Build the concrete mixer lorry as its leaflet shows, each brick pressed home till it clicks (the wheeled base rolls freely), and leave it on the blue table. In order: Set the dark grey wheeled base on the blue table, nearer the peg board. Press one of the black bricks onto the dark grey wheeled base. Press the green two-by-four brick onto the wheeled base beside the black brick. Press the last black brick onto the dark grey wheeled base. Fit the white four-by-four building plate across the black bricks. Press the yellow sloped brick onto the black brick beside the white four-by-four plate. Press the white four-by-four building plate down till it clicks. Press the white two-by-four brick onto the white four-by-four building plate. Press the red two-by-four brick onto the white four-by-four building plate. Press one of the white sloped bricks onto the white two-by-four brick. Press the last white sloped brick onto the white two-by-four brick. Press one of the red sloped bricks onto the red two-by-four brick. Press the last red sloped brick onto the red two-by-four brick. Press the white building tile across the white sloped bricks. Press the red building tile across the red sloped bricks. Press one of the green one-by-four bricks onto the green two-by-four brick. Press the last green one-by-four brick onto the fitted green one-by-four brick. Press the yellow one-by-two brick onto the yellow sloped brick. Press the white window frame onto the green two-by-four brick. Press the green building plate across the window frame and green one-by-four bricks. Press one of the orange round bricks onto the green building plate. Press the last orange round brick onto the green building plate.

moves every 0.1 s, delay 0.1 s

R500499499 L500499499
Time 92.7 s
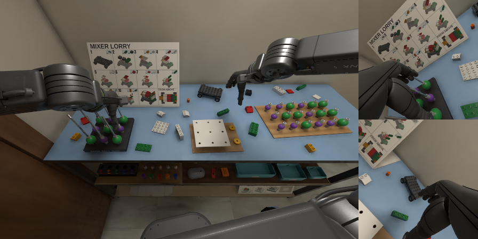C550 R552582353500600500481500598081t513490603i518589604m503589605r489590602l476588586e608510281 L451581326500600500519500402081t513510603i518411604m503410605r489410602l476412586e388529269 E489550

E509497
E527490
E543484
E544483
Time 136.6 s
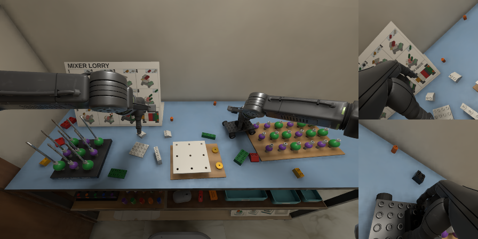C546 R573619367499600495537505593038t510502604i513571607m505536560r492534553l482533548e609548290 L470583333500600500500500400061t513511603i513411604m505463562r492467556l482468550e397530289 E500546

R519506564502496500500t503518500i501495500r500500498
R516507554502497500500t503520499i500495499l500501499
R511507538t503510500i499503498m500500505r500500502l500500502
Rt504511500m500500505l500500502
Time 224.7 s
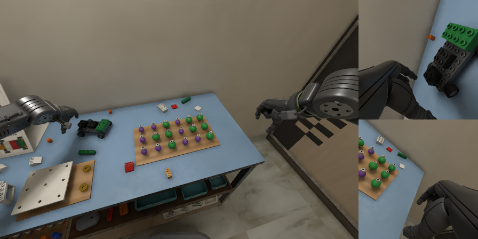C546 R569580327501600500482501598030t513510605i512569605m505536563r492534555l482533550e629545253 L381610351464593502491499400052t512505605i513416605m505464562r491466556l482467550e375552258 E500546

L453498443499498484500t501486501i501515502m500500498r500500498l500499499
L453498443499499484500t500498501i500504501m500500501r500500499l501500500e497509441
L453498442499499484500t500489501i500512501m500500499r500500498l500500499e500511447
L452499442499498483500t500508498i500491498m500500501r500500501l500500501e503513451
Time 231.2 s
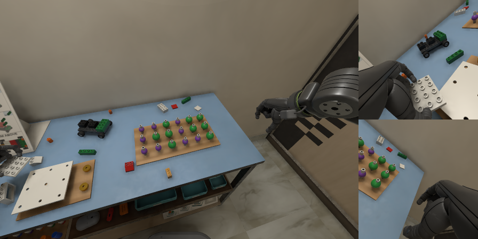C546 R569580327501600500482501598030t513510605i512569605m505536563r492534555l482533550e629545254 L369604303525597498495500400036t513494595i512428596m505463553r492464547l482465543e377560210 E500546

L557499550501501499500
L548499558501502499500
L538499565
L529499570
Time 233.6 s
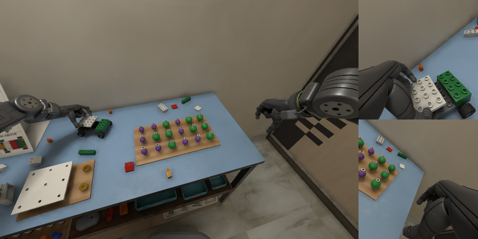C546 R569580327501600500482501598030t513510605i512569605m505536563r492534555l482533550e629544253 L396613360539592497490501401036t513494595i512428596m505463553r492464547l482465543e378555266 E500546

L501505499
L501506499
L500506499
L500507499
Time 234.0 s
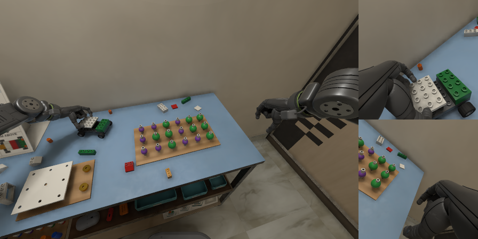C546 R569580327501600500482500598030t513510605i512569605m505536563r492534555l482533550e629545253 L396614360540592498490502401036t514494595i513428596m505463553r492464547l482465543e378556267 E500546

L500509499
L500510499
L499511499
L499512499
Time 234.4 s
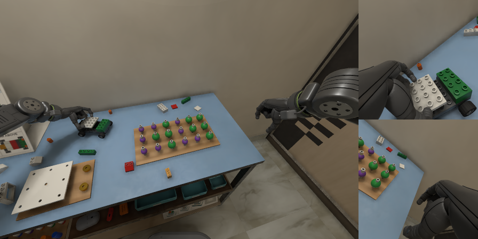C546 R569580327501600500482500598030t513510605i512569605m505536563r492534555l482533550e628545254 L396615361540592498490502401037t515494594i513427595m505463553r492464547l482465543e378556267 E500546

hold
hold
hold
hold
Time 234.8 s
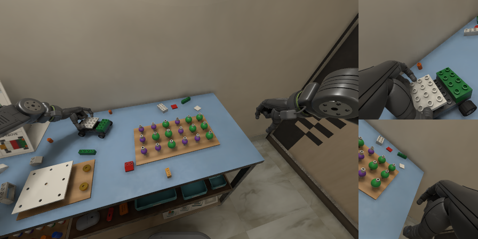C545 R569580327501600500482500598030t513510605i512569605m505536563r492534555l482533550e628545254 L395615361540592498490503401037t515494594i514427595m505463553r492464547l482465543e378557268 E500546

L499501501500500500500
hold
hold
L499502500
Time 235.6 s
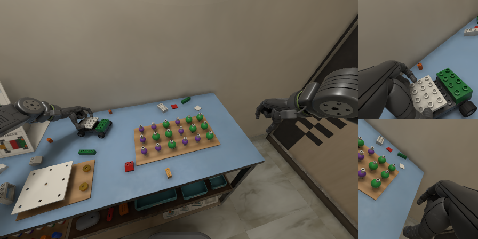C546 R569580327501600500482500598030t513510605i512569605m505536563r492534555l482533550e628544254 L396615361540592498490502401037t514495594i513429596m505463553r492464547l482465543e378556267 E500546

hold
hold
hold
hold
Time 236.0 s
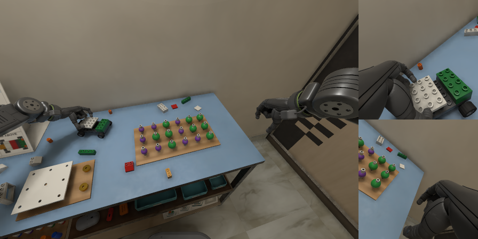C546 R569580327501600500482500598030t513510605i512569605m505536563r492534555l482533550e629544253 L396615360540592498490502401037t514495595i513428596m505463553r492464547l482465543e378556267 E500546

hold
hold
L501505498499500500500t500495500i501503500
L501510498498500500500t500499500i500501500
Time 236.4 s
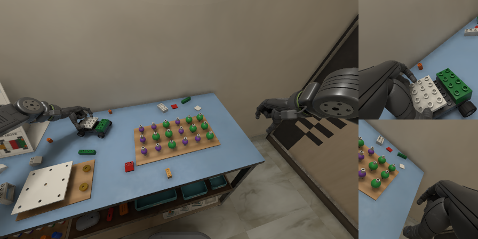C546 R569580327501600500482500598030t513510605i512569605m505536563r492534555l482533550e629544253 L396615360540592498490502401037t514495595i513428596m505463553r492464547l482465543e378556267 E500546

Lt500501501i500499501
L500510498t499502502i499499502
L500508498t499503504i499498504
L499506498i499497506
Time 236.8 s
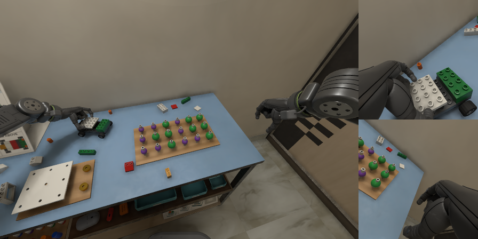C546 R569580327501600500482500598030t513510605i512569605m505536563r492534555l482533550e628545254 L395615361540592498490502401039t515496595i514428595m505463553r492464547l482465543e378557268 E500546

L499499498t499505507i498492510m500501502r500500501l500500501
L500488499t500508507i498492508m500500505r500501504l501502502
L501475499t501506505i500498505m500501507r500501503l500502504
L501470498t499502502i500498501m500501506r500501505l500501503
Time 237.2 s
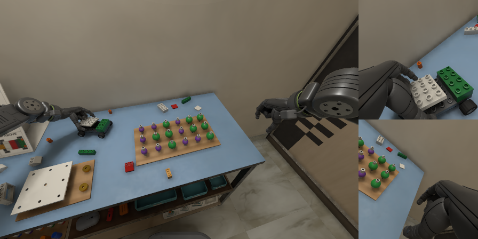C546 R569580327501600499482501598030t513510605i512569605m505536563r492534555l482533550e629544253 L396615360540592497490501401051t514504604i512418605m505463556r492465549l482466544e379556266 E500546

L501476499t499500501m500500505r500501504l500501503
Li500498499r500501504l501500504
L500494500
Ll500500501
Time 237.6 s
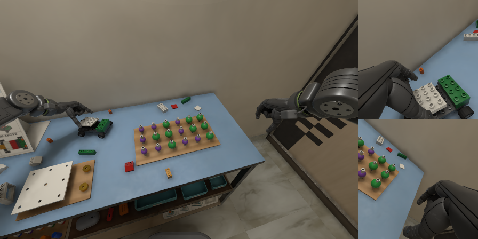C546 R569580327501600500482500598030t513510605i512569605m505536563r492534555l482533550e629544253 L396608360540592497490501401052t513505605i512418606m505463562r492466554l482467549e378554266 E500546

Lr500500501l500500501
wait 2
Lt500501500i500495499
Lt500503499i500494498
Lt500504499i500492498
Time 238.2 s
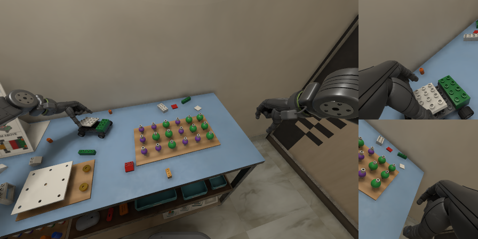C546 R569580327501600500482501598030t513510605i512569605m505536563r492534555l482533550e629544253 L396608360540592496490501401051t513505605i512420606m505463562r492466556l482467550e378554266 E500546

Lt500505499i500494498
Li500494498
hold
hold
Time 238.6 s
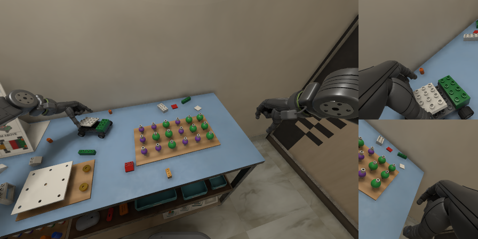C546 R569580327501600500482501598030t513510605i512569605m505536563r492534555l482533550e629544253 L396608360540592496490501401058t513509604i512414605m505463562r492466556l482467550e378554266 E500546

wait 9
L486484491500501504500t500493501i500503501
L472468484501503507500t500487501i500509501
L460455477501504509500t500485501i500512501
L456450474501505510500t499487500i500510500
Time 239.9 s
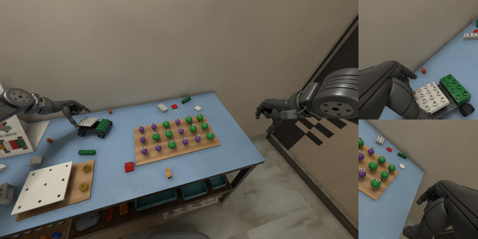C546 R569580327501600500482501598030t513510605i512569605m505536563r492534555l482533550e629544253 L392604358537593496489500401052t513504604i512416605m505463562r492466556l482467550e377553263 E500546

L455449473501505510500t499495500
L454448473501505510500t500494500i500506499
L454448473501506510500t500494500i500501500
L454448473501506511500t501489499i501505500m500500498r500500498l500500498
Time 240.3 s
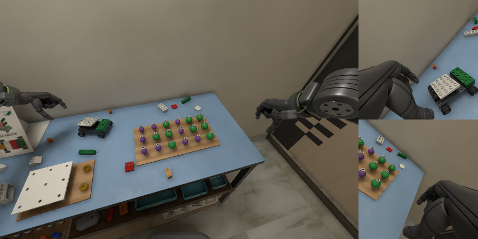C546 R569580327501600500482501598030t513510605i512569605m505536563r492534555l482533550e629545253 L378589351527596496484501401036t512493604i513427606m505463562r492466556l482467550e375550257 E500546

L455449473501506510500t500499500i500502500m500500501r499500500l501500500
L458452474501505510500t500499500i500505500m500501500l500500499
L464458478501504508500t500504501i500501500m500500501r500500501l500500501
L471466482501503507500t500503500e502486502
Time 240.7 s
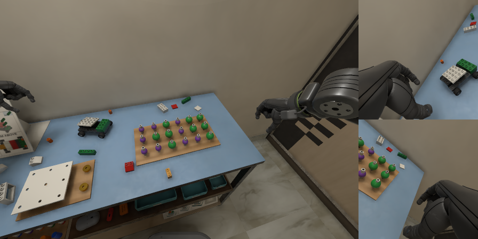C546 R569580327501600500482501598030t513510605i512569605m505536563r492534555l482533550e629545253 L365576344518598496479500402027t513486604i513431606m505463562r491466555l482467549e374547254 E500546

L481477488i500499500
L490487493500501503500
hold
hold
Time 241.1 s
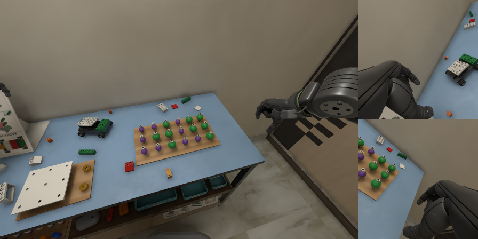C546 R569580327501600500482501598030t513510605i512569605m505536563r492534555l482533550e629544253 L356565338511599497475500403030t513490604i513432606m505463562r492466555l482467550e375544255 E500546

hold
hold
B499504502
B494514507
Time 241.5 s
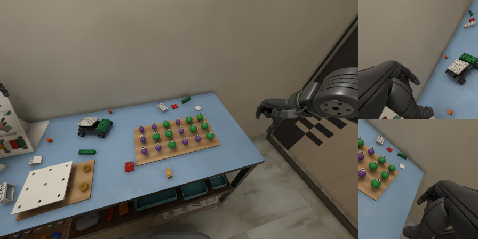C546 R569579327501600500482501598030t513510605i512569605m505536563r492534555l482533550e629544253 L356565338510599497475499403031t513490604i513431606m505463562r492466555l482467550e375544255 E500546

B488528515
B483541522
B479550527
B477554528
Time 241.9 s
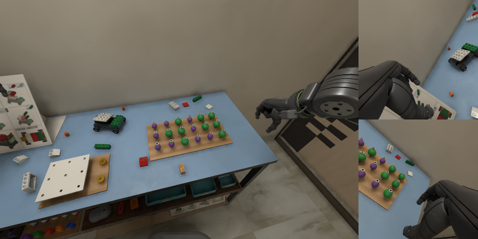C546 R568580326500600500482500598030t513510605i512569605m505536563r492534555l482533550e631544253 L355564338510599497475499403031t513490604i513431606m505463562r492466555l482467550e376544256 E500546

B478552527
L503498499 B481544524
B486533518
B492519510
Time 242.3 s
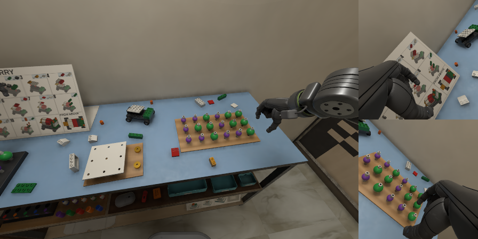C546 R569579327501600500483501598030t513510605i512569605m505536563r492534555l482533550e632544253 L356565338511599497475499403031t513490604i513431606m505463562r492466555l482467550e378544257 E500546

B497510505
B497514508
B493528514
B488542521
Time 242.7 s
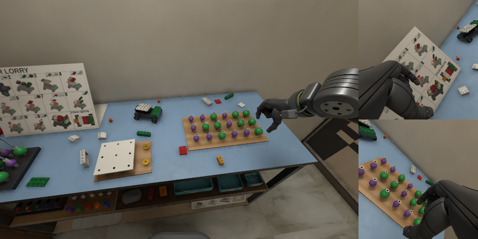C546 R569580327500600499483501598030t513510605i512569605m505536563r492534555l482533550e627545253 L356564338509600497475499403031t513490604i513431606m505463562r492466555l482467550e373544254 E500546

B486551526
B485555528
B485553527
B487546523
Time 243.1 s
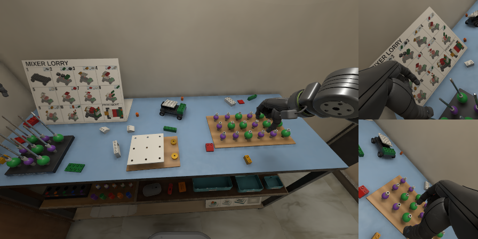C546 R569579327501600500482500598030t513510605i512569605m505536563r492534555l482533550e633544253 L356565338510599497475499403031t513490604i513431606m505463562r492466555l482467550e379544257 E500546

B491534518
B495520510
hold
hold
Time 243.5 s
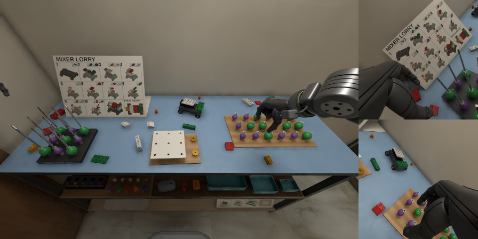C546 R570579327501600500483501598030t513510605i512569605m505536563r492534555l482533550e631545253 L357565338510599497475500403031t513490604i513431606m505463562r492466555l482467550e376544255 E500546

hold
hold
hold
hold
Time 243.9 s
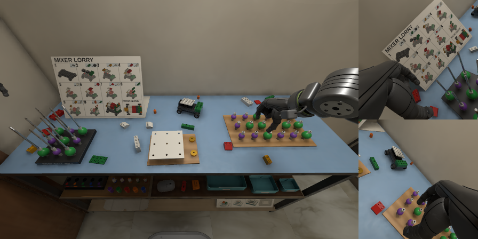C546 R569580327501600500482501598030t513510605i512569605m505536563r492534555l482533550e628544253 L356565338510599497475499403031t513490604i513431606m505463562r492466555l482467550e374544255 E500546

hold
hold
L497519496500501501500
L492539493501501502500
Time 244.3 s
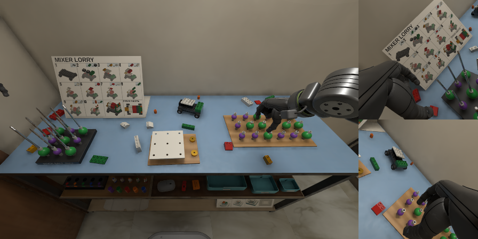C546 R569580327501600500482501598030t513510605i512569605m505536563r492534555l482533550e629544253 L356565338510599497475499403031t513490604i513431606m505463562r492466555l482467550e374544255 E500546

L487557491501502503500
L486563490501502504500
L486566489501502504500
L487566489501502504500
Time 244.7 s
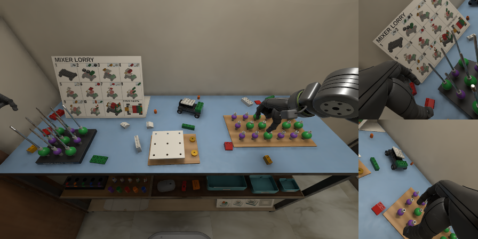C546 R569579327501600500482501598030t513510605i512569605m505536563r492534555l482533550e629544253 L352582336507600497473499404031t513490604i513431606m505463562r492466555l482467550e373548251 E500546

L487566489501502504500
L486565489501502504500
L486565489502501504500
L486562490502501504500
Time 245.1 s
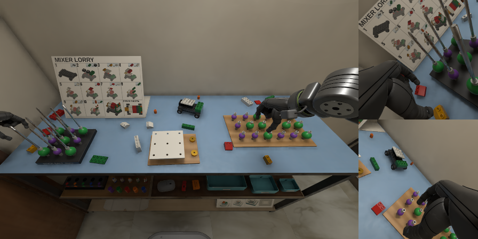C546 R569579327501600500482501598030t513510605i512569605m505536563r492534555l482533550e629544253 L348603333503600498471499404031t513490604i513431606m505463562r492466555l482467550e373552248 E500546

L490546492
hold
L498510497
hold
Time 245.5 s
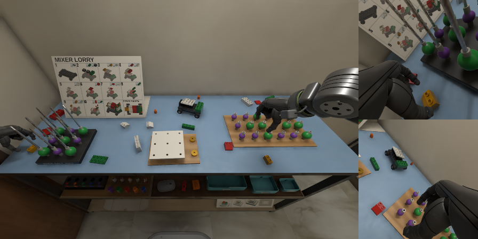C546 R569579327501600500482501598030t513510605i512569605m505536563r492534555l482533550e629544253 L344617331500600499470499404031t513490604i513431606m505463562r492466555l482467550e373554249 E500546

hold
hold
L501502500
L502506501
L502513501
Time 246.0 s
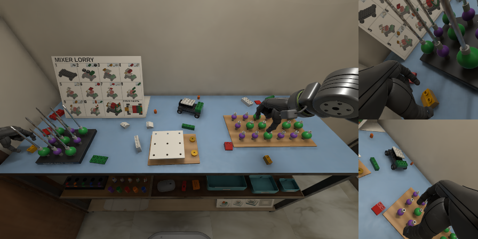C546 R569579327501600500482501598030t513510605i512569605m505536563r492534555l482533550e629544253 L344617331500600499470499404031t513490604i513431606m505463562r492466555l482467550e373555249 E500546

L501518500
L501518500
L501514499
L501508499
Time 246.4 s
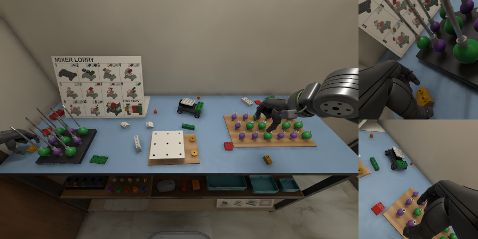C546 R569579327501600500482501598030t513510605i512569605m505536563r492534555l482533550e629544253 L345623331500600499470499404031t513490604i513431606m505463562r492466555l482467550e373556251 E500546

hold
hold
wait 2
Lt500494500i500505500
hold
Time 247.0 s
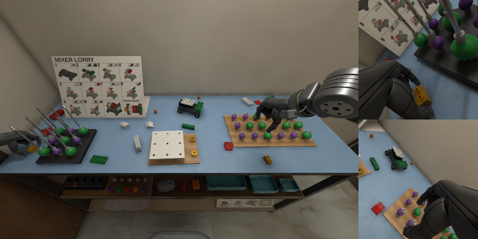C546 R569579327501600500482501598030t513510605i512569605m505536563r492534555l482533550e629544253 L345624331500600499471499404031t513490604i513431606m505463562r492466555l482467550e374556252 E500546

hold
Lt500496500i500506500
L500499499t500496500i500506500
Li500506500
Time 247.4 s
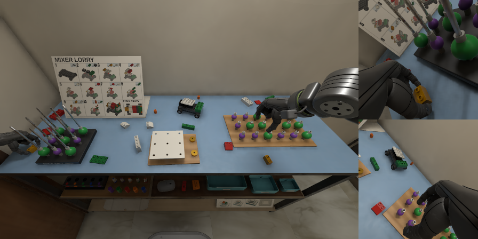C546 R569579327501600500482501598030t513510605i512569605m505536563r492534555l482533550e629544253 L345624331500600499470499404022t513485604i513437606m505463562r492466555l482467550e374556252 E500546

Lt500496500i500506500
Lt500498500i500504499
Lt501492498i501509497m500500499r500500499l500500499
Lt501485496i502515495m500500497r500500497l501500498
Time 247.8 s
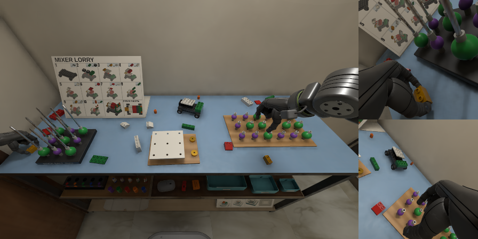C546 R569579327501600500482501598030t513510605i512569605m505536563r492534555l482533550e629544253 L344624331500600499470499404018t513483605i513441606m505463562r492466555l482467550e374556252 E500546

Lt501483495i502516495
Lt501483496m500500497l501500498
Lm500500497r500500498l501500498
Lr500500498
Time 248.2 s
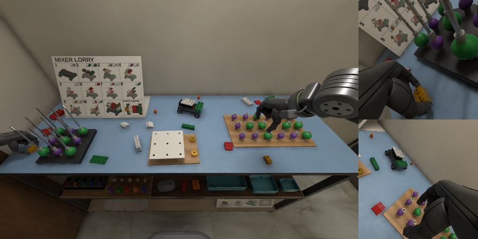C546 R569579327501600500482501598030t513510605i512569605m505536563r492534555l482533550e629544253 L344624331500600499470499404016t513482604i513443605m505463559r492466553l483467548e374556252 E500546

Lm500500497r500500498l500500498
hold
Lm500500497r500500498l500500498
L501497499
L501494499
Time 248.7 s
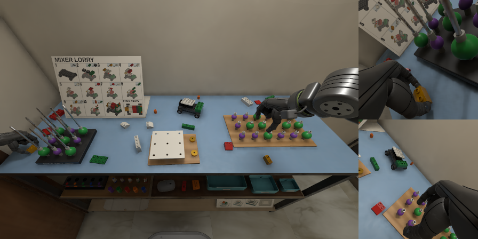C546 R569579327501600500482501598030t513510605i512569605m505536563r492534555l482533550e629544253 L344624331500600499470499404016t513482604i512443605m506463555r492467550l482467545e374556252 E500546

L502482501501499500500m500499498r500499498l500499499
L504463504501498500500
L507446509500496500500
L511436514500495500500
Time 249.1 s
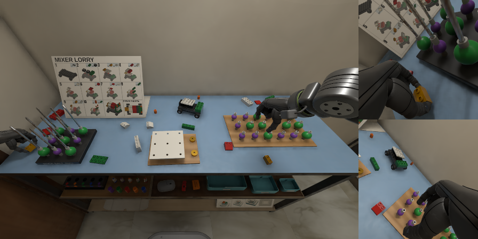C546 R569579327501600500482501598030t513510605i512569605m505536563r492534555l482533550e629544253 L345620332500600500471500404017t513482604i512443605m506462553r492466548l482466544e373555250 E500546

L514433519500495500500
L516433522500494500500r499499499l500499499
Re499500501 L517434523500494500500e503485513
L518434524500493500500e504483517
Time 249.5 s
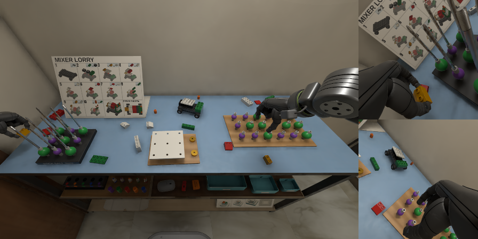C546 R569579327501600500482501598030t513510605i512569605m505536563r492534555l482533550e629544253 L348603336500600500475500403017t513482604i512443605m506462553r492466548l482466544e373552249 E500546

L518434525500494500500e506480521
L518435525500494500500
L518436524500494500500
L518438524500494500500
